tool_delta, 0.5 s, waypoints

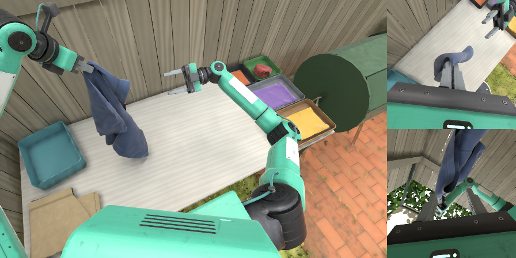R -85 594 581, -93 -4 -37, 26 65 -72, 60. L -308 430 481, 27 84 47, 86 0 -51, 3. Base. Camera 1067, 2 85 53, 100 -2 0

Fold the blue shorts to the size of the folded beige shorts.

R482487515501497538500 L501498499501501499497 B500500500
